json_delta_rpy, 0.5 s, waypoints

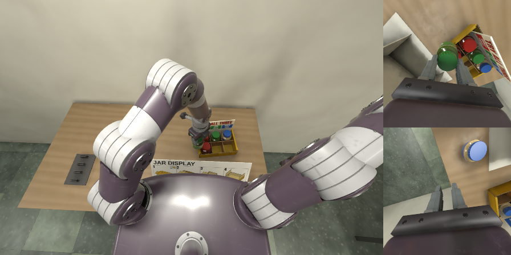R 207 -413 160, 0 0 -100, 16 99 0, 24. L 364 -25 190, 1 0 -100, 71 -70 0, 45. Base. Camera 9 -1 906, 51 2 -86, 3 -100 0

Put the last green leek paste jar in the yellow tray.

{"right": {"position": {"x": -0.1, "y": 0.5, "z": -0.1}, "rotation": {"roll": -0.1, "pitch": 0.0, "yaw": 0.0}}, "left": {"position": {"x": 8.4, "y": -92.1, "z": -6.6}, "rotation": {"roll": 0.0, "pitch": -0.1, "yaw": -33.2}, "grip": 0.42}}
